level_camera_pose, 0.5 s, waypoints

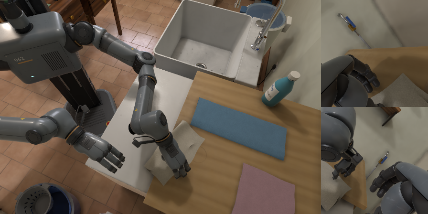R -151 657 150, 39 88 -25, 75 -47 -46, 41, tips 17 18 123, 26 76 125, 6 76 124, -15 76 121. L 59 753 132, 12 98 -16, -59 20 78, 31, tips 16 -23 123, 26 -70 124, 6 -70 125, -15 -71 121. Camera 1665, 1 88 47, 100 -1 0
R462664288539588475575453454041t500500500i500500500m500500500r500500500 L515688283512598484441520578031t500500500i500500500m500500500r500500500

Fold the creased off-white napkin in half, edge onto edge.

L518690281512598484441520578031t500501500
